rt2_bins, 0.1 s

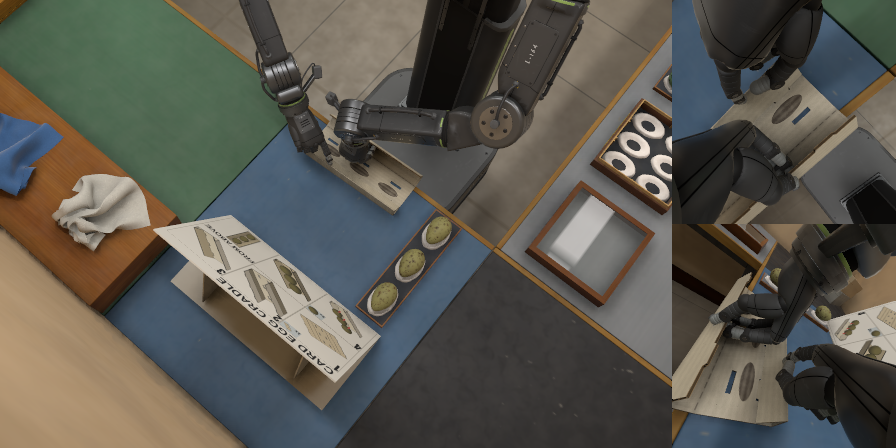R 427 -52 37, 0 2 -100, 35 94 2, 0, tips 28 65 79, 24 92 102, 5 34 54, -8 32 49, -18 31 46. L 339 17 28, -72 -2 -70, -70 -2 72, 0, tips 13 -32 104, 17 -42 105, 4 -42 104, -11 -41 102, -23 -39 91. Base. Camera 890 391 1419, -24 -20 -95, -64 77 1

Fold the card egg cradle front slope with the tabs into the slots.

0 128 128 128 128 128 128 255 128 128 128 128 128 128 128 128 128 128 128 128 128 128 128 128 128 128 128 128 128 255 128 128 128 128 128 128 128 128 128 128 128 128 128 128 128 128 128 128
